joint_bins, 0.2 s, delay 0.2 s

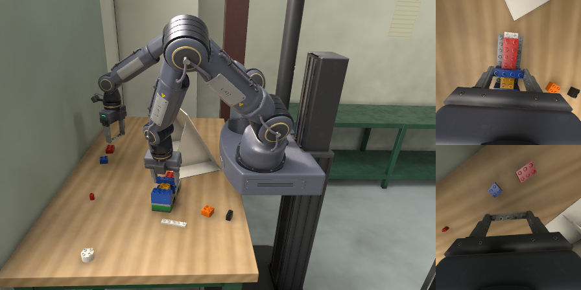R joints -23 66 -40 68 19 56 16, 602 -167 917, 0 0 -100, -39 -92 0, 79. L joints 12 44 15 121 -37 23 -65, 370 116 881, -4 -29 -96, -99 17 -1, 63. Torso joints 592. Base. Camera 272 997 1439, -7 -90 -43, -100 6 4

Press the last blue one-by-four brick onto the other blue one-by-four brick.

128 128 128 128 128 128 128 160 127 130 126 128 127 126 128 123 128 128 128 128
